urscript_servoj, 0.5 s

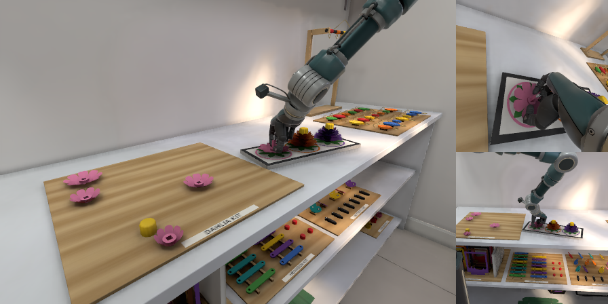R joints 14 80 -69 102 4 -45 130, 368 -456 21, 12 10 -99, 62 -79 -1, 14, tips 17 26 106, 17 68 108, 6 43 69, -10 41 61, -22 40 56. Torso joints 811. Base. Camera 100 158 261, 54 -77 -35, -82 -57 -2
servoj([0.2511, 1.3989, -1.1972, 1.7816, 0.0782, -0.7823, 2.2717])
rq_move(218)
set_thumb([0.017, 0.026, 0.106])
set_index([0.017, 0.068, 0.108])
set_middle([0.006, 0.043, 0.069])
set_ring([-0.010, 0.041, 0.061])
set_little([-0.022, 0.040, 0.056])
set_torso([0.811])
set_base([0.000, 0.000, 0.0000])

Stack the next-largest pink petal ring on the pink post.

servoj([0.2618, 1.4580, -1.1843, 1.8483, 0.1234, -0.7921, 2.2425])
rq_move(210)
set_thumb([0.017, 0.025, 0.107])
set_index([0.016, 0.069, 0.108])
set_middle([0.006, 0.043, 0.073])
set_ring([-0.010, 0.041, 0.065])
set_little([-0.021, 0.039, 0.059])
set_base([0.000, 0.000, 0.0002])
